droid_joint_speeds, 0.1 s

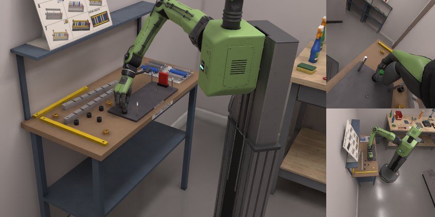R joints -56 100 101 21 62, 348 -375 43, 1 8 -100, 65 75 7, 4, tips 15 36 124, 25 58 125, 5 54 123, -10 43 56. Torso joints 778. Base. Camera 641 1254 964, -25 -84 -49, -97 26 5

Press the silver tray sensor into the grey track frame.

[0.00, 0.01, -0.01, 0.02, 0.01, 1.00, 0.000, 0.000, 0.000, 0.000, 0.000, 0.000, 0.000, 0.000, 0.000, 0.000, 0.000, 0.000, -0.023, 0.000, 0.000, 0.00]
